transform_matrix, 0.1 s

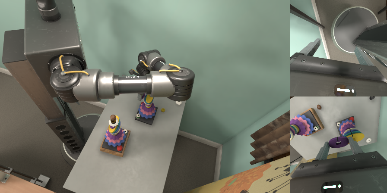R 395 -148 1066, 0 0 -100, 67 74 0, 61. L 44 164 670, 30 -22 -93, -86 -48 -16, 110. Base. Camera 153 -683 1967, 24 48 -84, 95 -30 9
right matrix: -0.745 0.667 0.000 0.395 0.667 0.745 0.002 -0.148 0.001 0.001 -1.000 1.066; gripper: 0.061
left matrix: 0.409 -0.863 0.296 0.044 -0.852 -0.477 -0.216 0.164 0.328 -0.164 -0.930 0.670; gripper: 0.110
base: 0.000 0.000 0.000

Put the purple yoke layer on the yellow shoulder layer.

right matrix: -0.802 0.598 0.000 0.441 0.598 0.802 0.003 -0.134 0.001 0.002 -1.000 1.082; gripper: 0.058
left matrix: 0.409 -0.863 0.296 0.044 -0.852 -0.477 -0.215 0.164 0.327 -0.164 -0.931 0.670
